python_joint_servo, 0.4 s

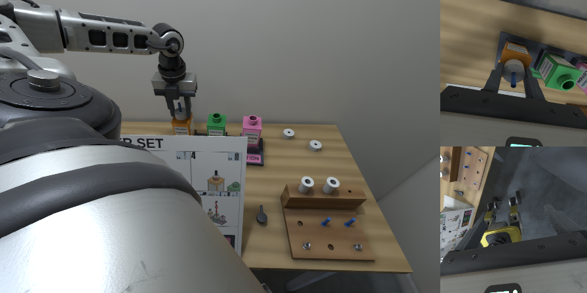R joints 123 51 -81 126 -52 104 -98, 276 -170 404, 0 0 -100, 0 -100 0, 110. L joints 65 101 -82 105 -90 73 -128, 296 516 143, 1 0 -100, 74 -68 0, 38. Torso joints 485. Base. Head 52 49. Camera 89 61 535, 41 52 -75, 78 -62 0
right.servo_j([2.142, 0.886, -1.415, 2.196, -0.913, 1.816, -1.717])
right.gripper.move(0.110)
left.servo_j([1.135, 1.758, -1.429, 1.832, -1.568, 1.267, -2.234])
left.gripper.move(0.038)
torso.move(0.485)
base.move(0.000, 0.000, 0.000)
head.move(0.900, 0.850)

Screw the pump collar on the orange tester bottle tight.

left.servo_j([1.130, 1.759, -1.426, 1.836, -1.569, 1.265, -2.161])
left.gripper.move(0.031)
head.move(0.898, 0.849)
